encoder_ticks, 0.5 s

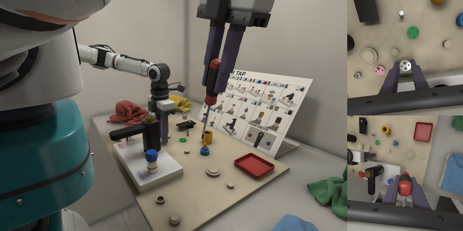R joints 115 42 -91 109 -63 87 -111, 395 -111 303, 0 21 -98, 0 -98 -21, 29. L joints 74 44 -91 110 75 -82 67, 414 179 33, 0 0 -100, 0 -100 0, 30. Torso joints 356. Base. Camera 117 -397 382, 49 79 -36, 85 -53 -2
3352,2528,1017,3290,1333,3043,782,29,2894,2550,1008,3295,2902,1111,2805,30,356,0,0,2048

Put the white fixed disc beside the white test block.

3352,2528,1017,3290,1334,3043,782,0,2888,2550,1005,3291,2896,1116,2804,0,356,0,0,2048
